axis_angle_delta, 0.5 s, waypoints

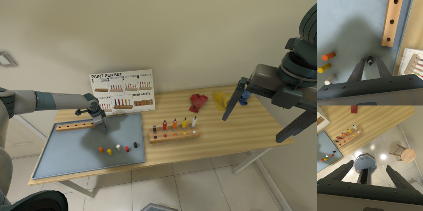R 394 -199 488, -1 0 -100, -34 -94 0, 128. L 555 462 28, 0 -1 -100, 82 57 0, 44. Base. Camera 133 16 815, 65 12 -75, 19 -98 0

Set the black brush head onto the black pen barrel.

right position: 0.0 0.0 0.0
left position: -0.1 -0.1 -0.3; rotation: 0.23 -0.84 -0.50 0.1
